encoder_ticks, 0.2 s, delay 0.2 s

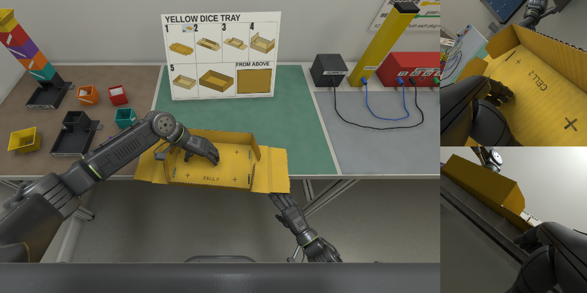R joints -31 13 -1 85 -32 45 35, 329 -183 731, 69 39 -62, 54 30 79, 81, tips 13 -10 103, 17 88 105, 3 90 105, -10 90 102, -24 88 86. L joints 37 31 -56 87 79 -66 -60, 453 63 814, 1 -2 -100, 10 99 -2, 81, tips 13 11 103, 18 -89 104, 3 -89 105, -11 -90 102, -24 -88 86. Torso joints 769. Base. Head 0 57. Camera 119 0 1426, 54 0 -84, 0 -100 0
1700,2201,2041,3011,1686,2558,2450,81,13,-10,103,17,88,105,3,90,105,-10,90,102,-24,88,86,2468,2397,1412,3042,2941,1299,1367,81,13,11,103,18,-89,104,3,-89,105,-11,-90,102,-24,-88,86,769,0,0,2048,2047,2701

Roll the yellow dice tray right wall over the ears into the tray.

1688,2226,2034,3066,1683,2524,2481,81,13,-10,103,17,89,105,3,90,105,-10,90,102,-23,88,85,2471,2392,1404,3035,2930,1296,1374,80,13,11,103,18,-90,104,2,-90,106,-11,-90,102,-24,-88,86,769,0,0,2048,2048,2700
